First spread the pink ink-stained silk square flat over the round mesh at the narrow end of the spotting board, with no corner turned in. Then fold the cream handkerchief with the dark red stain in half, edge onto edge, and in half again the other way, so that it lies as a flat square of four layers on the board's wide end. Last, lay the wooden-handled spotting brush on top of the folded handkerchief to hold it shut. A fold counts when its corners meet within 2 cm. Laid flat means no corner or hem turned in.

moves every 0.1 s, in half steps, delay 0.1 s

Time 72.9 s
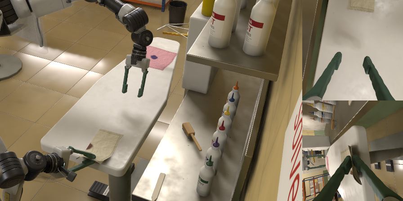C537 R453741474564551557482583447002e341687388 L487731563486593465408500538060e439634630

R497444494468502514500
R495444489468502512500
R494444487468500512500
R494446483468502514500
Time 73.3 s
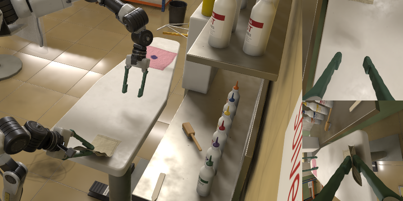C537 R452728472560568542474567430002e350671388 L487732563485593465408500538060e439634630

R493446479466502514500
R491448475466502514500
R488450470468504514500
R486452468468504514500
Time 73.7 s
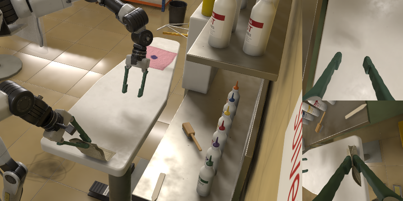C537 R450716467554581523468545417002e359653393 L487731563485593465408500538060e439634630

R484454466468502514500e531410544
R483456461468502514500e524410546
R486462466472502513500e519432541
R489476476481502508500e514458530
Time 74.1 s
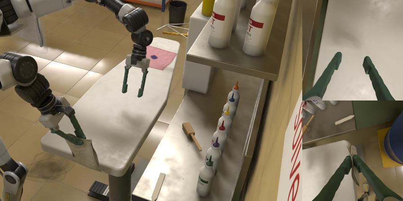C537 R447706459546589502463521410002e365634401 L487731563486593465408500538060e439634630

R495496489489502505500
R500516500
R508534515496500501500
R515556536492500503500
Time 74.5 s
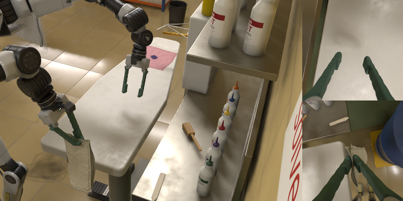C537 R446706457543590495462514409002e367629406 L487731563486593465408500538060e439634630

R523556555489500505500
R529544570487500504500
R532528577485500504500
R532516579483500506500
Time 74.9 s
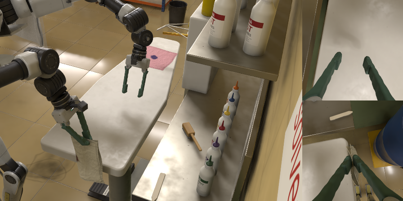C537 R452717470540591488461504408002e378634420 L487732563486593465408500538060e439634630

R532506581
R534504583
R534506581507500495500
R536506583519500490500
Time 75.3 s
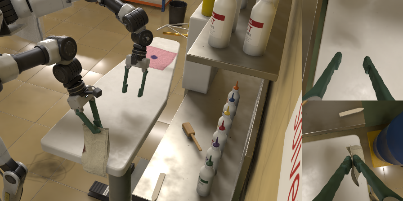C537 R459719488538591482461498408002e386634445 L487731563486593465408500538060e439634630

R536508583528500487500
R536510583528498487500
R531510573524498489500
R520508549517500492500
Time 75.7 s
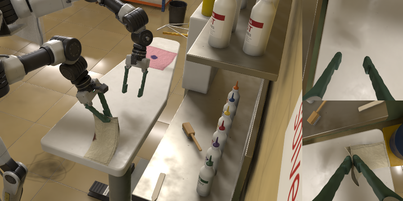C537 R467721506545589499462518409002e388640451 L487731563486593465408500538060e439634630

R511504526511500493500
R505502509
hold
hold
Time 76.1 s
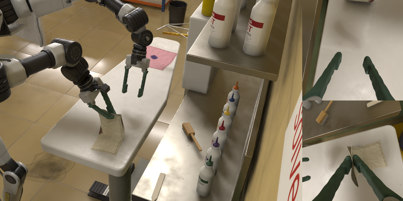C537 R469722511548588504463525411002e389643451 L487731563486593465408500538060e439634630

hold
hold
R499504496506500499500
R497510490513498496500 L498500498
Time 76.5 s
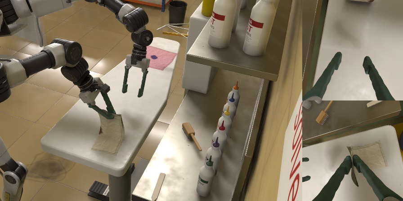C537 R469722511548588505463525411002e389643451 L487731563486593465408500538060e439634630

R498518484521498493500 L495500489
R497524477530498490500 L493500477
R495526475534496488500 L486498456
R495526477534496488500 L478498437
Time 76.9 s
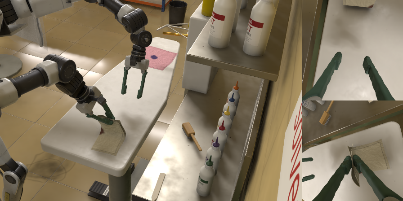C537 R468726507553582520466542416002e386650436 L486732559486593465408500538060e439635629

R495526477534496488500 L475498430
R495526479532496488500 L475498430
R495526479532496486500 L475498430e511494463
R495528479534496486500 L475500430
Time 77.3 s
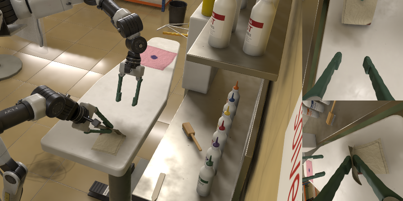C537 R467732503559570540472564428002e376665416 L481731544486593465408500538060e441635623

R493528479534496488500 L475500428
R493528479532498488500 L475504430
R494526481532498488500 L477504430
R494528483532496486500 L477506430
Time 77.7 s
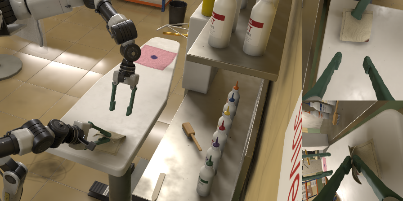C537 R466738498563553556480581446002e363680404 L475731528485593465408500538060e443635614

R494528483530498488500 L477510430
R494526483528498489500 L476514432
R495516489521498493500 L481520445e504508456
R499510494513500496500 L487524462
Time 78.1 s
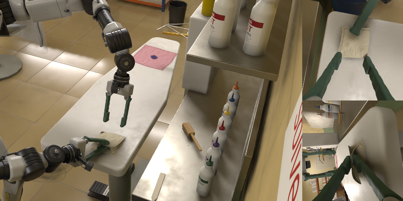C537 R464744494565535567488592464002e353694401 L470734513485593466408500538060e445638603

R500504498 L494530481
L497540496
L500542502
L500540502
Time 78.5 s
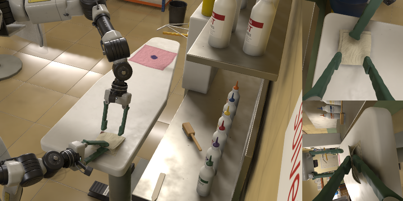C537 R464745494566531568489594467002e351697401 L469742509485593465408500539060e445642598

L500530500
L502518498
hold
L500502502
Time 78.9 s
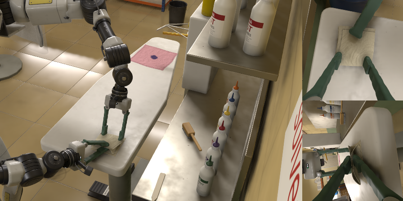C537 R464744494566531568489594467002e351697401 L469747509486593465408500538060e446646597

hold
hold
hold
R500498500500500498514
R500496500
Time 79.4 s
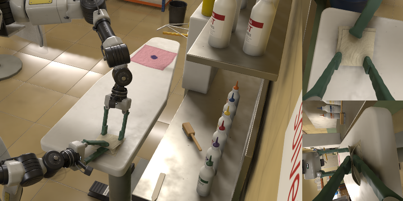C537 R464744494566531568489594467002e351697401 L469747509486593465408500538060e446646597

R500496498
R499496494
R494498483
R490498468
